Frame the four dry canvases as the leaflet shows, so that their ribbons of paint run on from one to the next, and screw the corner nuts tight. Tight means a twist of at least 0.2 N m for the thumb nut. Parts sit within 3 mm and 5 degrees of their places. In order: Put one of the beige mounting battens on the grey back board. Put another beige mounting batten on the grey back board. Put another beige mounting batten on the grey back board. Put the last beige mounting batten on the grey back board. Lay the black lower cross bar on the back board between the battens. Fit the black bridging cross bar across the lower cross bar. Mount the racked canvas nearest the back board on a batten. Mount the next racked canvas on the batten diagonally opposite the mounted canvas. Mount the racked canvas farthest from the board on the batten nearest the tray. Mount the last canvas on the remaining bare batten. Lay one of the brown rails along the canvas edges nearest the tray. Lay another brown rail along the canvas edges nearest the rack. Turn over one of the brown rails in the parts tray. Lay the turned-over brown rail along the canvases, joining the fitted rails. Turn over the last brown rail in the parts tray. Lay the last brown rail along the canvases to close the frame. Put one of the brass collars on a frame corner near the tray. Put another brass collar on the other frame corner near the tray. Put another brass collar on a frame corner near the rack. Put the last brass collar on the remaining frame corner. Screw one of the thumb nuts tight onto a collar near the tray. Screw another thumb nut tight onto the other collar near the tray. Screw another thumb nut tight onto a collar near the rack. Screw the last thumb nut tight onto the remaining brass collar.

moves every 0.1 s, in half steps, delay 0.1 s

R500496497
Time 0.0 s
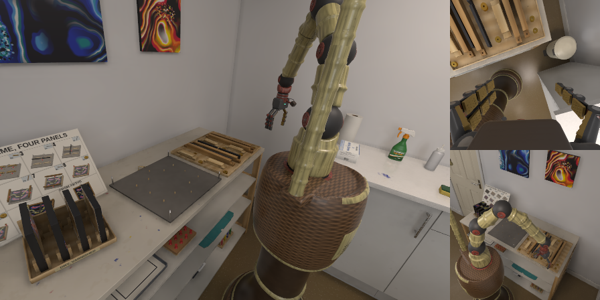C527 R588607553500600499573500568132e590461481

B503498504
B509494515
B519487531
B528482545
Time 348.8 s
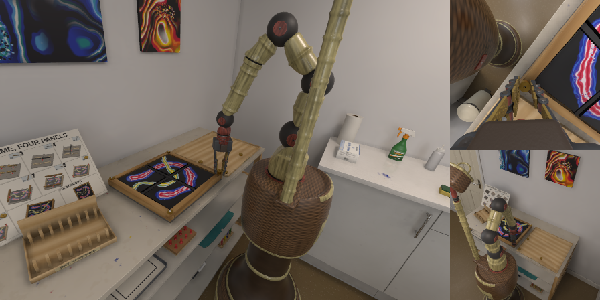C527 R509649485500600499400500504024e552485469

R506496501500626500500
R506496501500628500500
R504496499498626501500
R504496499498626501500
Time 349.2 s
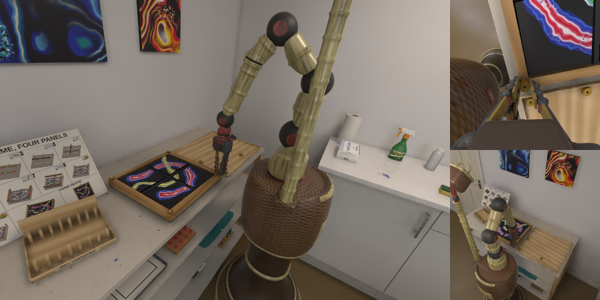C527 R509649485500600500431500572024e552485469

R504496499498626501500
R504496499497628499500
R504496499497626499500
R504496499497626499500
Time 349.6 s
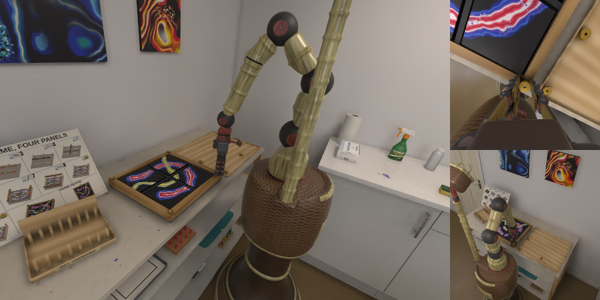C527 R509649486499600500511500599024e552485469

R503496498498626501500
R503496498498626501500
R503496498498626501500
R503496498498626501500
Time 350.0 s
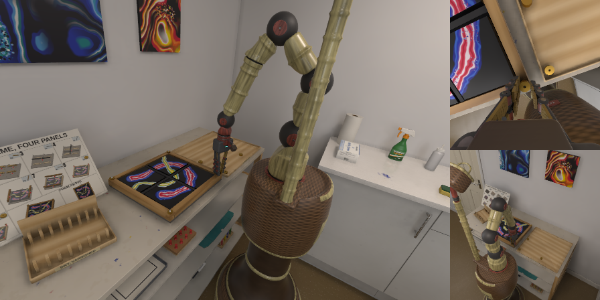C527 R510649486499600501583500556024e551485469

R502496499498628501500
R503496501498628501500
R502496503498628501500
R504496502498624501500
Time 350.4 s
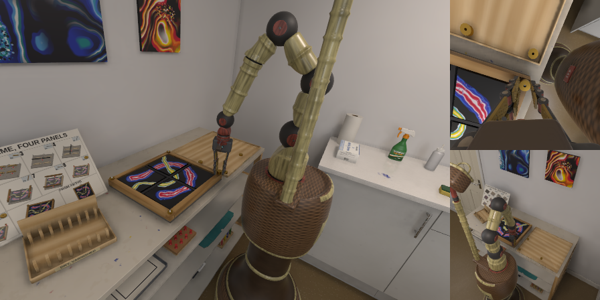C527 R509649485500600501593500464024e551485469

R504496502500604500500
R504496502500576500500
R503496501500542500500
hold
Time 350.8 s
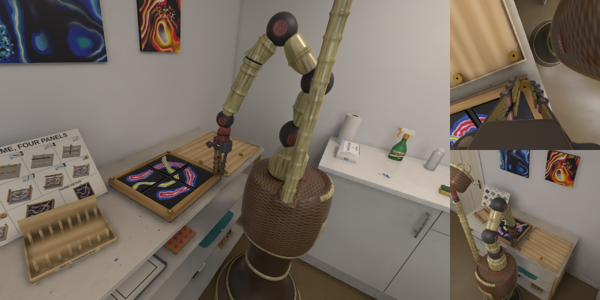C527 R510649485501600500561500421024e551485469

hold
hold
R503496501501516502500
R503496501501528502500
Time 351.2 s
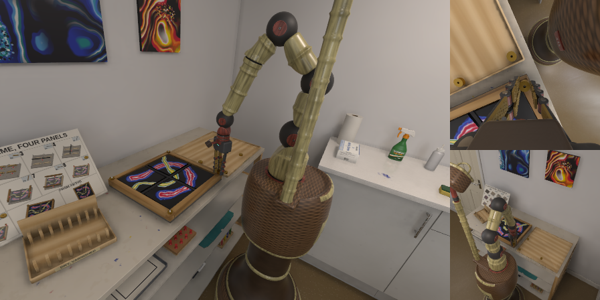C527 R510649485501600501557500418024e551485469

R504496502500524500500
R504496502
hold
hold
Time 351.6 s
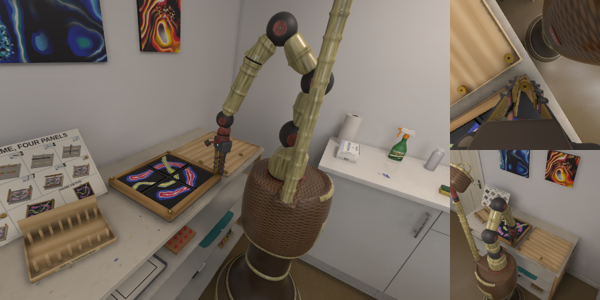C527 R509649485501600501549500413024e551485469

R504496502500514500500
R504496502500526500500
R504496502500524500500
hold
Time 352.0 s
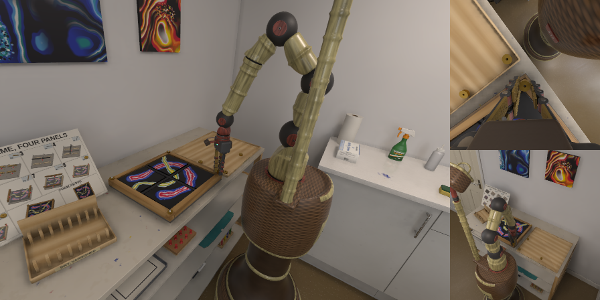C527 R509649485501600500540500408024e551485469

R506496501
hold
hold
R506496501500516500500
R506496501500528500500
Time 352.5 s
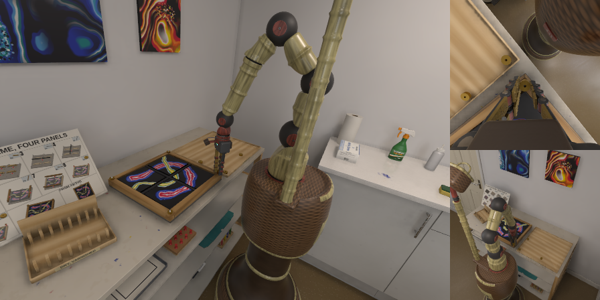C527 R509649485500600500537500407024e551485469

R506496501500524500500
hold
hold
R507496500500506500515
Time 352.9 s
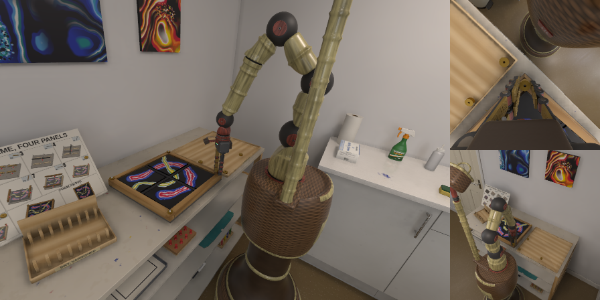C527 R509649485500600500527500404024e551485469

R507496500500504500509
hold
hold
hold
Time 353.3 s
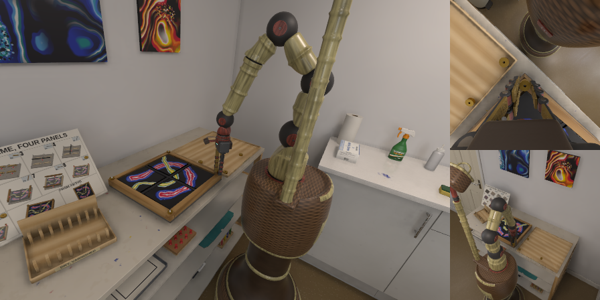C527 R509649485500600500526500403026e552485469

hold
R501498502
hold
hold
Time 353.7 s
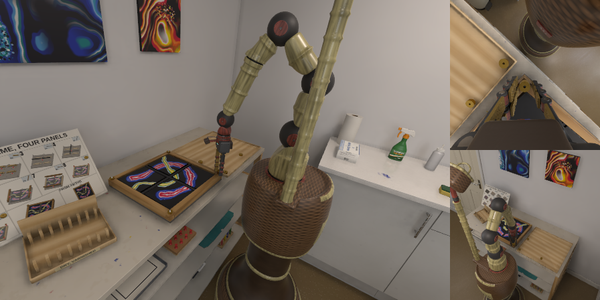C527 R510649485500600500525500403033e551485469

hold
hold
R503480501
R504464502500500500505
R507460510500494500500
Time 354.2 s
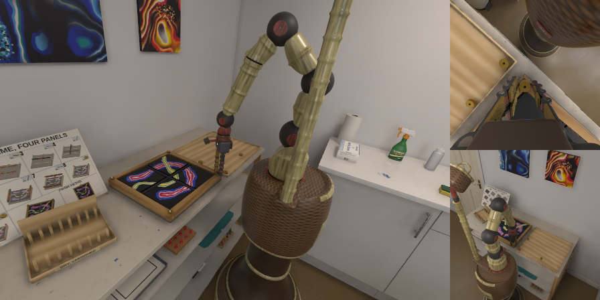C527 R510647486500600500525500403033e555483468

R513472520500486500500
R519486540500474500500
R527494556501462497500
R536498574501448497500
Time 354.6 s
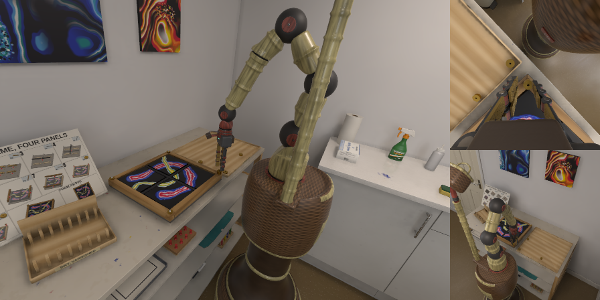C527 R512642491500600500537500407037e558482470

R542498587502438499500
R549498597500432500500
R551498603502428499500
R550498606502426499500
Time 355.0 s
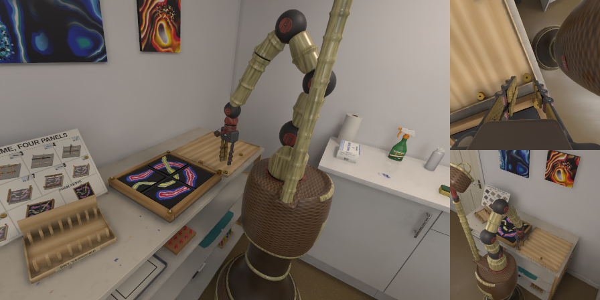C527 R520642508500600499572499430038e560482477

R552498605503426498500
R551496608503426498500
R552498605503426498500
R550498606503426498500
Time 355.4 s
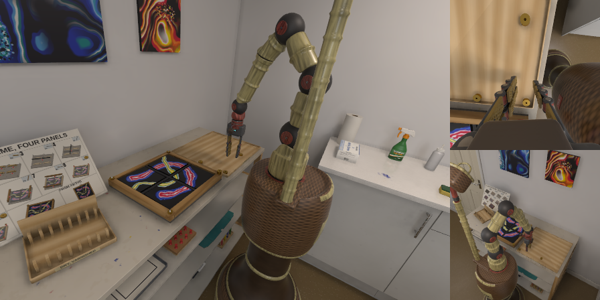C527 R530642529500600499597500474038e562484487

R551498603503426498500
R547496598503430498500
R543498589503436498500
R535498572503448498500
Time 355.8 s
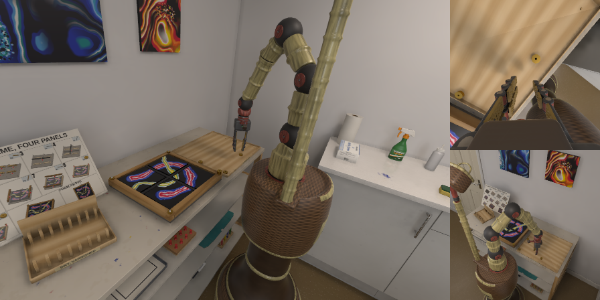C527 R538642546500600499598500518038e564486495

R529502555502458496500
R517512534503472498500
R509520518502486499500
R503516505502494499500
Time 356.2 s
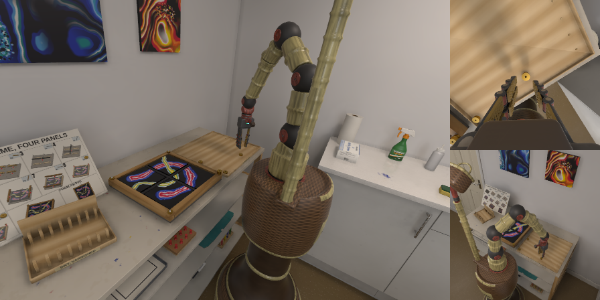C527 R544644559500600500588500547038e565489504

hold
hold
hold
hold
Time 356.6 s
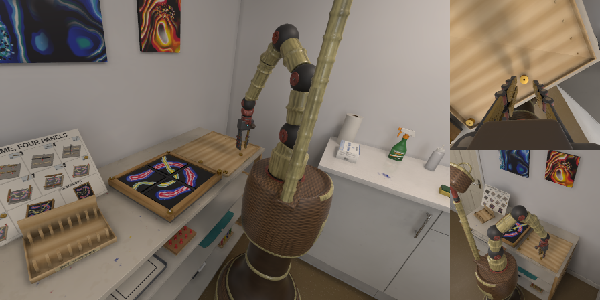C527 R544646560501600500587499549038e565490504

hold
R499498496
hold
hold
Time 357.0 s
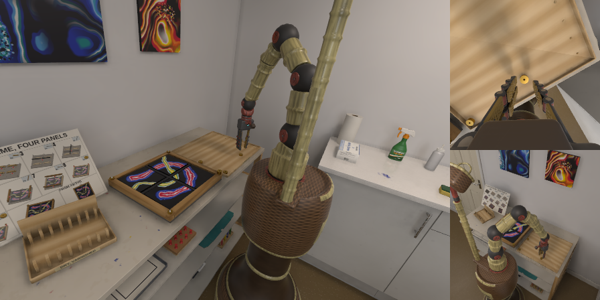C527 R544646559501600500587499549038e565490504

hold
R501514497
R501534494
R501548494
R499546496
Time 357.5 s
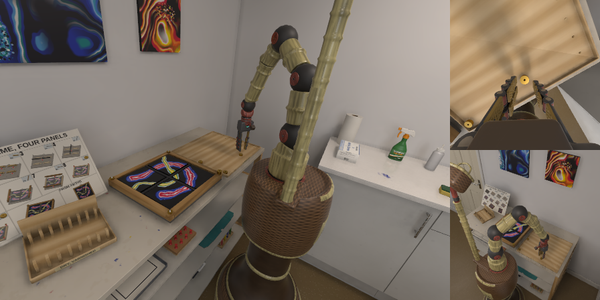C527 R544650559501600500587499549038e563493508

R501538497
R502526496
R502510496501500502500
hold
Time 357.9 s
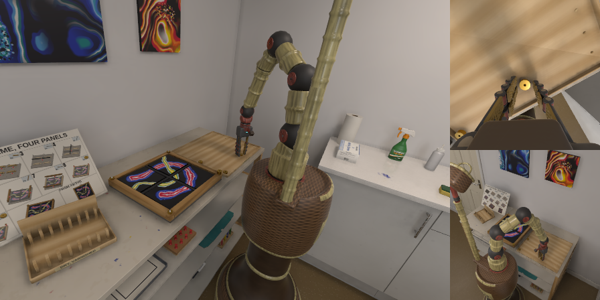C527 R544658559501600500587499549038e562496512

R501498497
R499498498500500500477
hold
R501496497
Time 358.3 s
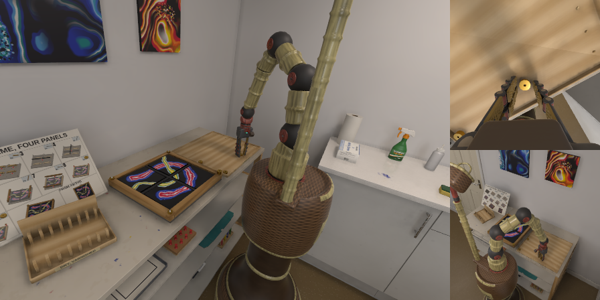C527 R544658559501600500587499548038e561497512

hold
hold
hold
hold
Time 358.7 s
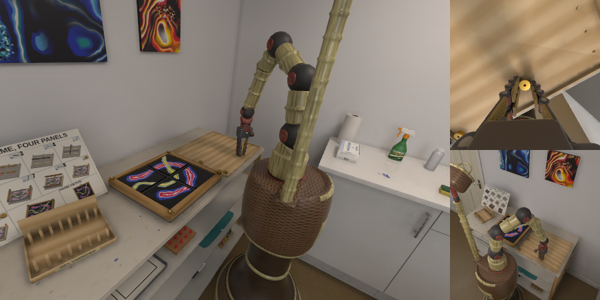C527 R544658558501600500587499548025e562497512

hold
hold
hold
R502470499
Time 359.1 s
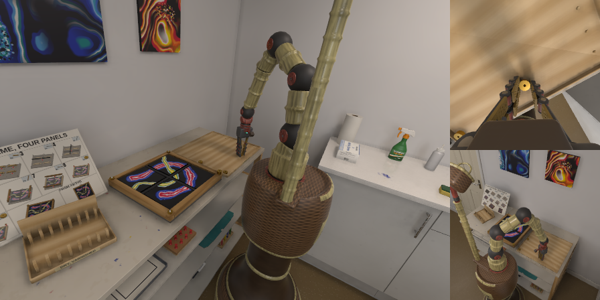C527 R544658559501600500587499548024e562497512

R499442498
R490420495500494500500
R479422490500484500500
R461446487500466500500
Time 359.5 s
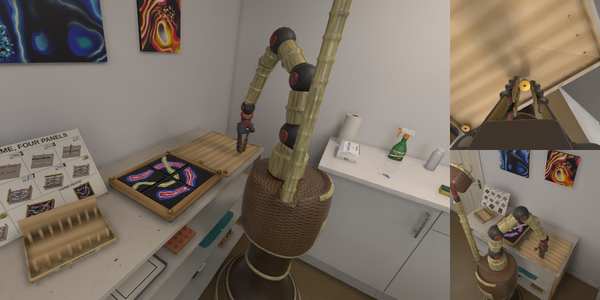C527 R543647558501600500586499551024e564490503

R445472486500448500500
R429492479497434499500
R418494477498426501500
R415496472498424501500
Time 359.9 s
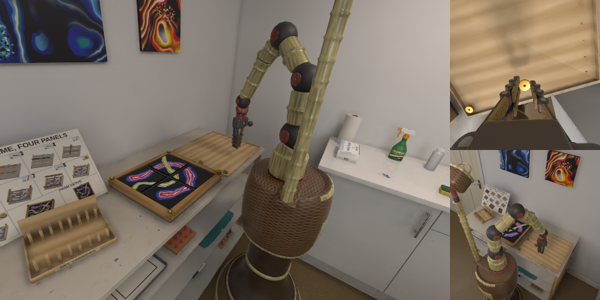C527 R533642556501600500567499574024e561489501

R415496472501422502500
R414494475499422503500
R414494475499422503500
R414496475499422503500
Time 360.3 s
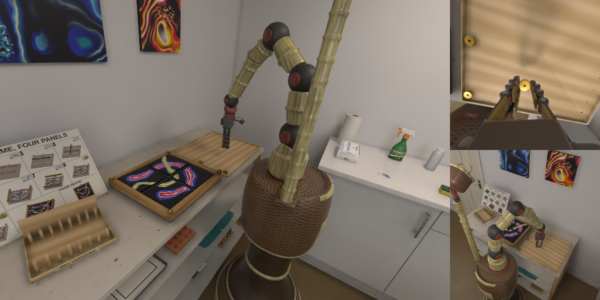C527 R516642551501600500519500598024e553490499

R413496473499422503500
R415496472499424503500
R414496475499424503500
R416496474498424501500
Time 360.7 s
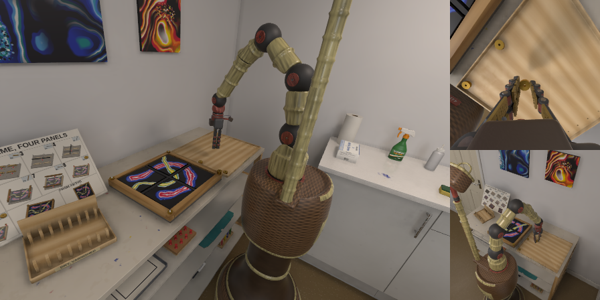C527 R496642546500600500460500592024e542493497

R414496475498422501500
R415496476501422502500
R417496475501422502500
R417496475499424503500
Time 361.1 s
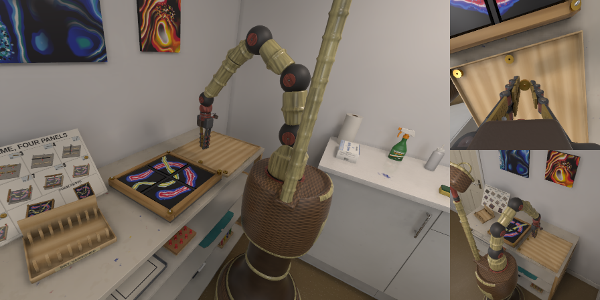C527 R479642541501600500419501558024e533496496

R416496474498424501500
R415496476498424501500
R417496475500422500500
R415494476499422503500
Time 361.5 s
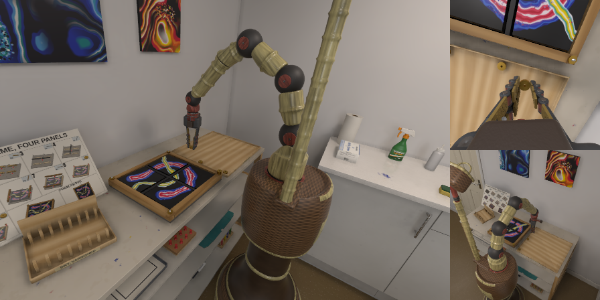C527 R464642537501600499401501515024e526499495

R417494475499424503500
R422496479499428503500
R429496479501432502500
R441496483500442500500
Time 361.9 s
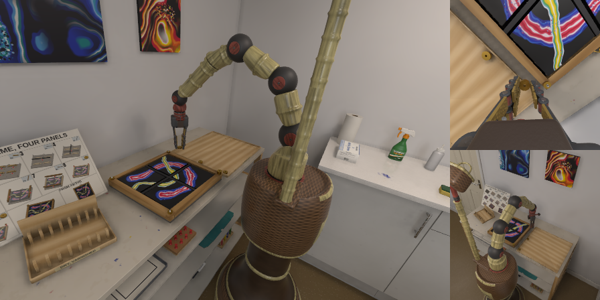C527 R445642532501600500409501458024e515506493

R452496486500454500500
R466496491498468501500
R478496495499478503500
R492496498499488503500
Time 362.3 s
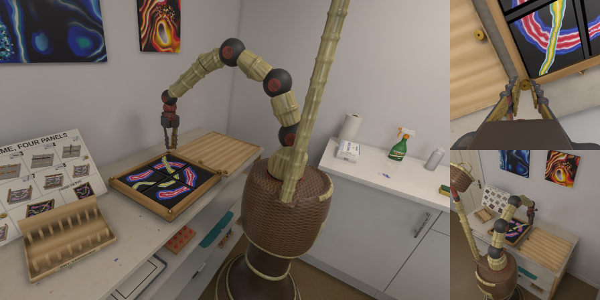C527 R436642529502600500425501434024e511509492

hold
hold
hold
hold
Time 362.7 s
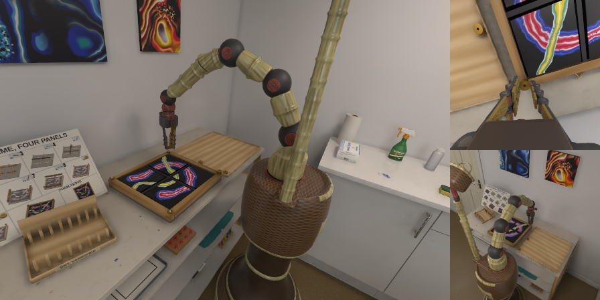C527 R435641529501600500428500430024e510509492

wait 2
R504496502
hold
R504496502
hold
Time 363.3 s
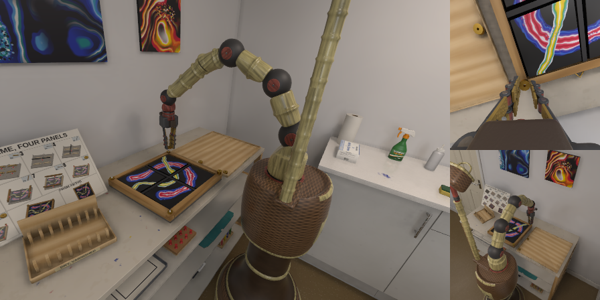C527 R435642529501600500428500430024e510509492

hold
R495500510
R487504520
R488508518
R495512510
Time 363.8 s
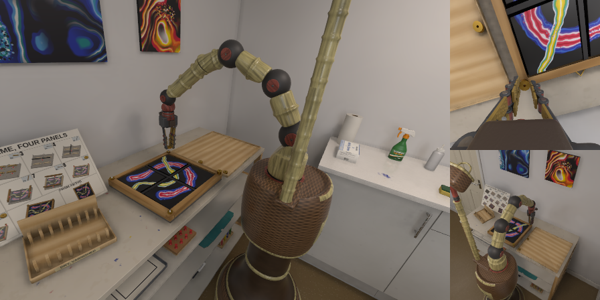C527 R433642532501600500428500431024e509512494

R501510502
R504508499
R503504501
R501504502
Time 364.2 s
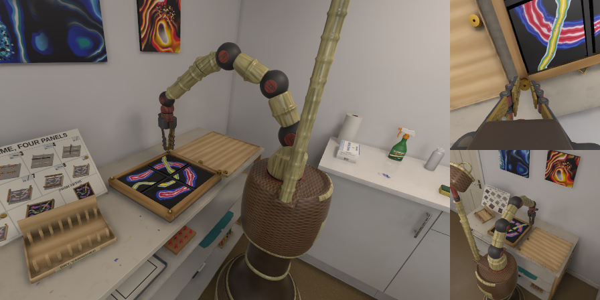C527 R432645532501600500428500431024e508513494

hold
R503498501
R504498499
R506500498
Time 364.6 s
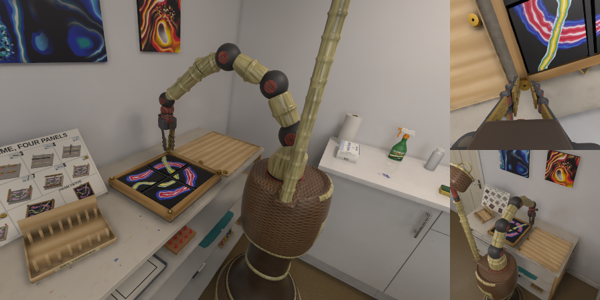C527 R432646532501600500428500431024e508513495

R504500499
R503498501
R503500501
R503502501
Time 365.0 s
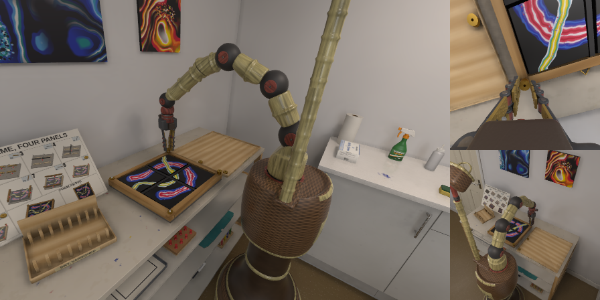C527 R432647532501600500428500431024e507514495

hold
hold
R501500502498548501500
R502500503498596501500
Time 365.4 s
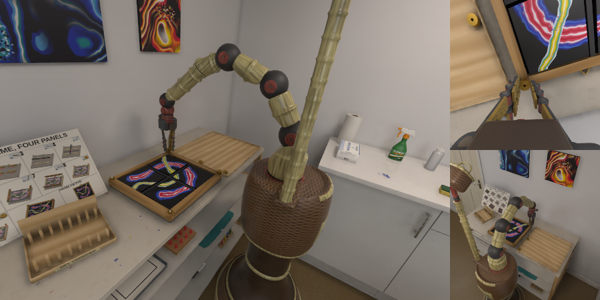C527 R432647532501600500428500431024e507514495

R502500503500624500500
R502500503500628500500
R504500502501628502500
R505500504501628502500
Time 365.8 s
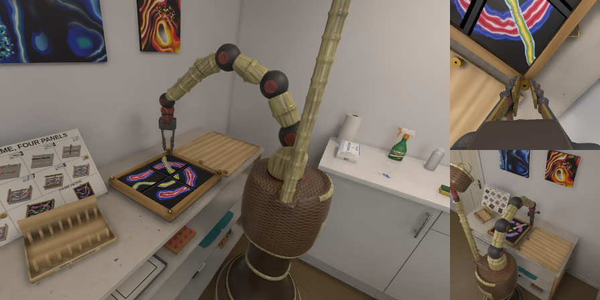C527 R432647532501600499400501497024e507514495

R505500504498628501500
R507500503498628501500
R507500503500628500500
R506500501500628500500
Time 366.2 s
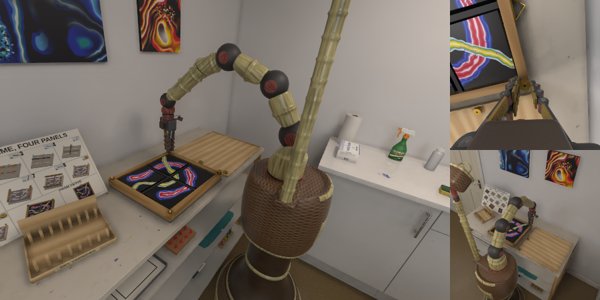C527 R432647532499600499442500581024e508513495

R506500501500628500500
R507500500500628500500
R507500500498628501500
R507500500498628501500
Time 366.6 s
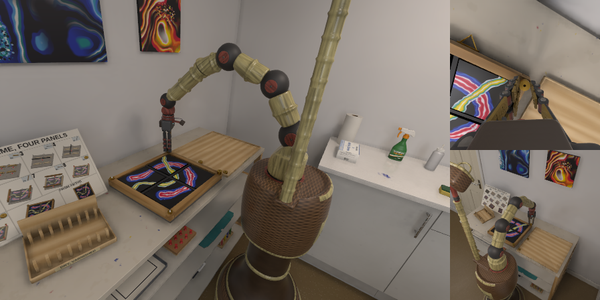C527 R433647532500600500514500599024e508513495

R506500498498628501500
R506500498498626501500
R506500498498626501500
R503500498498626501500
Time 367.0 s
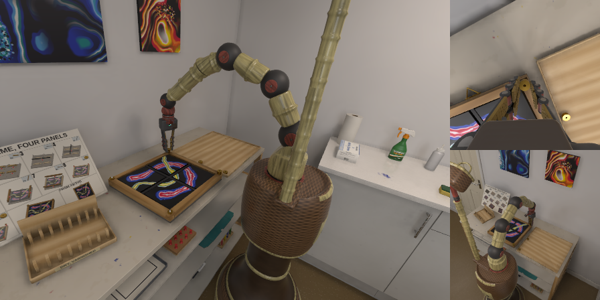C527 R433647532500600501590500543024e508513494

R503500498498628501500
R503500498498628501500
R503500498498626501500
R502500499498626501500
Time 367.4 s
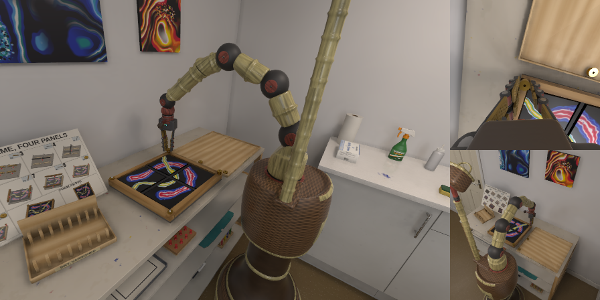C527 R433647532500600501595500468024e508513494

R502500499498626501500
R502500499498626501514
R502500499498626501508
R500500500498620501500
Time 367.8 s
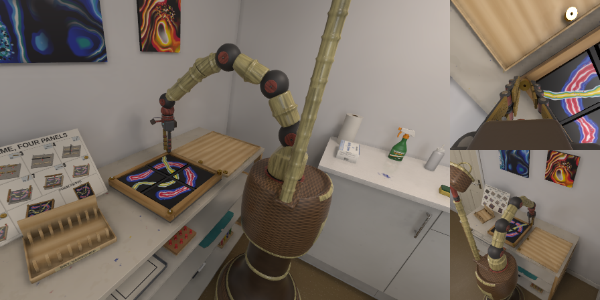C527 R433647532501600500527500404024e507514494

R501500502500578500500
R503500501500534500500
hold
hold
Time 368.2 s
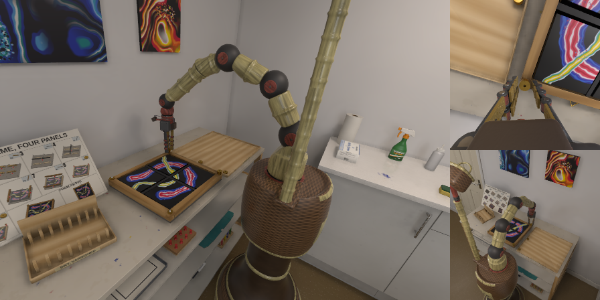C527 R432648532501600500481500402032e507514495

hold
hold
hold
R503496501500450500500
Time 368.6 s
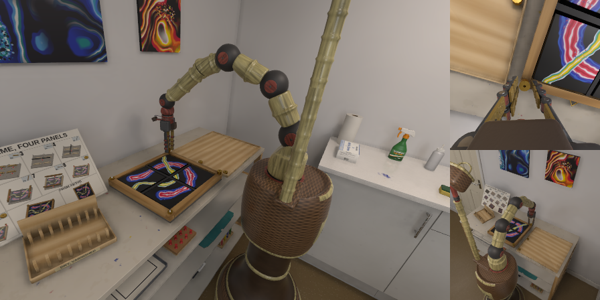C527 R432647532501600500481500402032e507514494

R504496502500402500500
R504496502500374500500
R504498502500374500500
R503498501500372500500
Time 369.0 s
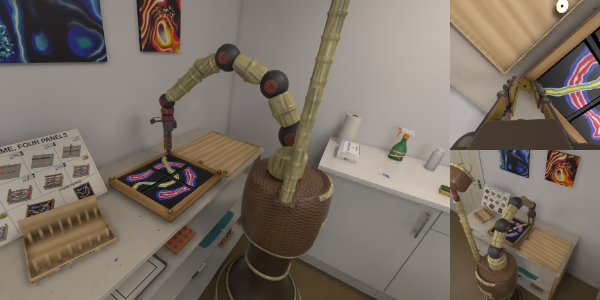C527 R433647532501600500543500410032e507514495

R504498499500372500500
R503496501500372500500
R503496501500374500500
R503496501500374500500
